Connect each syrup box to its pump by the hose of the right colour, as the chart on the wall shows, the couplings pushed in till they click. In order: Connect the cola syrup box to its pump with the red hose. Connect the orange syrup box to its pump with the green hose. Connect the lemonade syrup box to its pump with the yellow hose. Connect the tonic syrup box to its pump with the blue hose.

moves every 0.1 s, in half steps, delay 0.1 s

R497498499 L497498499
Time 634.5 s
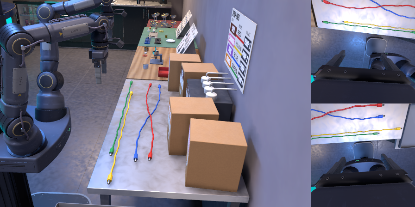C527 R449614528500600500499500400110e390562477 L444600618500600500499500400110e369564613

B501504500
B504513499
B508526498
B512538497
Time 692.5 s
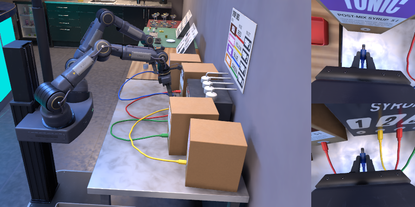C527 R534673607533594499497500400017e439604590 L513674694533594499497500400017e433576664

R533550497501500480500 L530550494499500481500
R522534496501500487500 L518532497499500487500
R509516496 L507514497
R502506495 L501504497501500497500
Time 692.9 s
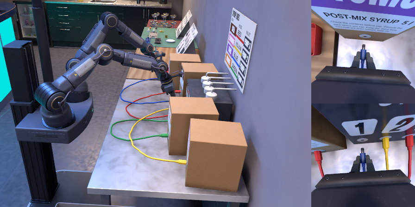C527 R540681607542591500497501400017e440608592 L518682693542591498497500400017e436580668

hold
hold
L497496497
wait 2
R499498496
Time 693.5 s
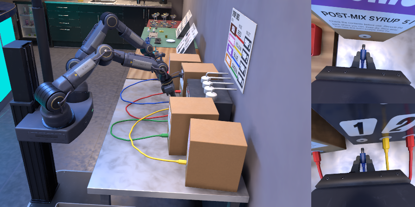C527 R540681607542591499497501400017e440609592 L518682693543590499497500400017e437580668

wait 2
R497498497
hold
R504496499 L506496498
R514494499 L518492497
R522494496 L525492497500502500500
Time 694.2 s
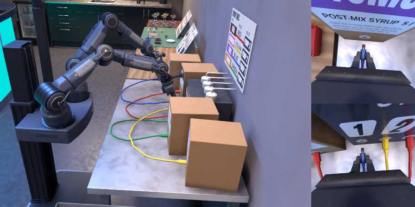C527 R541681607542591499497501400017e441609592 L519681693543590499497500400016e437580668

R522494496 L522494496
R520496496 L520496496
R523498499 L522496496e523512488
R525500499 L525498497
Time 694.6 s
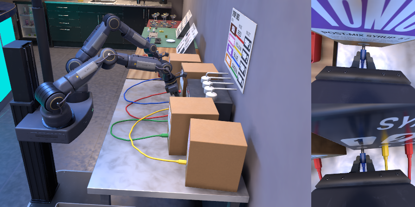C527 R546681606542591499497501400017e445612589 L524681693542591498496500400016e440582667

R528498495 L528496495
R524498495 L526496496
R522498496 L524496495
R511498496 L514496497
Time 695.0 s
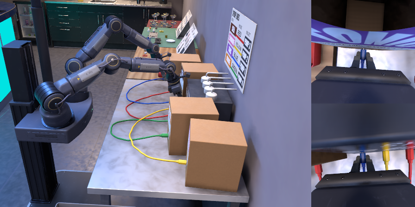C527 R550681606541591500497501400017e451618586 L528681693541591498496500400016e444585665

R499496496 L499496496
R492496497 L492496497
hold
hold
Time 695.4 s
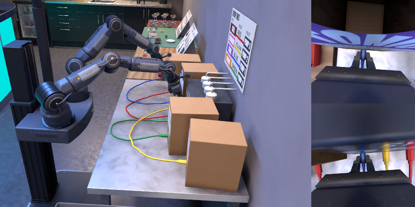C527 R550681606542591500497501400017e450616586 L528681693542591499496500400016e443584665

hold
R494496496498500501524 L494496496500500500524
hold
hold
R494496496
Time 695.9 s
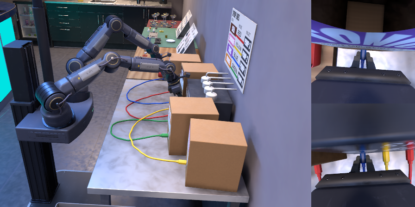C527 R550681606542591499498500400017e449616587 L528681693543590499497500400016e443584665

hold
hold
R497496499 L497496499
R488486498 L491484499
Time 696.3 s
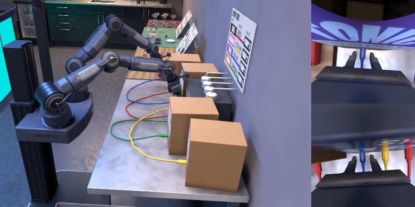C527 R549680606542591499498500400041e449616587 L527681692542591499496500400040e443583665

R478470498 L480468499
R465452499 L466452501
R454442499 L455440501
R445436498e448446516 L446434500
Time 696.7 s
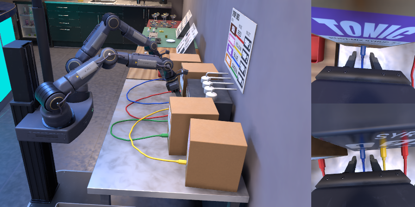C527 R544673606542591499498500400041e442606589 L522673693543590498496500400040e435577665

R441434498 L442432500
R436434497 L437434499
R435438498 L436438497
R439446499 L441448498
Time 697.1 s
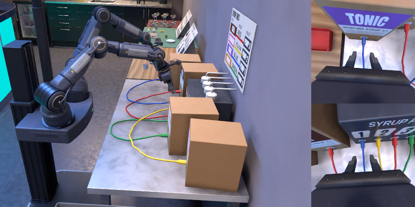C527 R532660607542591499498500400041e429594591 L510660694543590499496500400040e420569664

R448454499 L449456497
R463468500 L464468497
R476478499 L476478499
R486488497 L487488499
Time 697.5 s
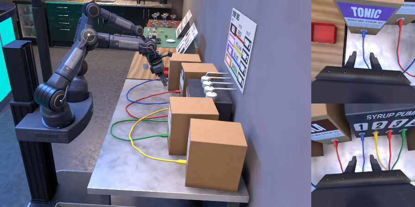C527 R522652607542591499498500400041e421588591 L501652693543590499496500400040e410566665

hold
hold
hold
hold
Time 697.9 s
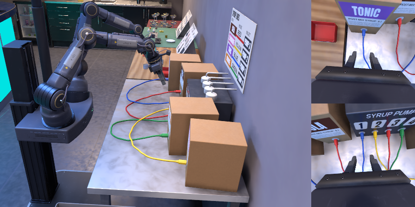C527 R521651607542591499498500400041e420587591 L500651694542591498496500400040e409566665

hold
hold
hold
hold
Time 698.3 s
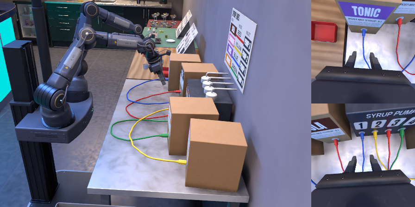C527 R521651607542591499498500400041e420587591 L500651694542591498496500400040e409566665

hold
hold
hold
hold
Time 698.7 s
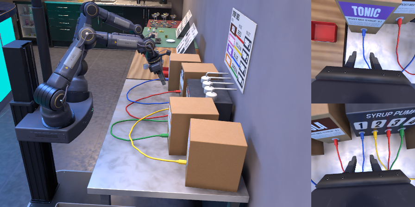C527 R521651607542591499498500400041e420587591 L500651694542591498496500400040e409566665

done
